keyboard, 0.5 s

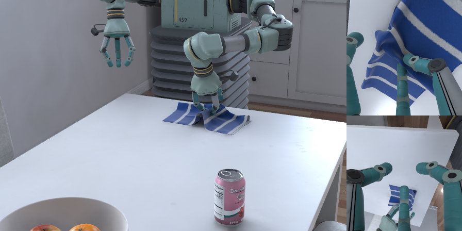R -193 513 1934, 5 95 -29, 81 14 57, 45, tips 0 -31 147, 26 15 146, -26 15 147. L 115 622 1740, 17 94 29, 52 17 -84, 46, tips 0 7 145, 66 -38 147, -6 -8 146. Camera 657, 0 34 94, 100 1 0

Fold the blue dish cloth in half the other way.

R> x1 L> f5 x15
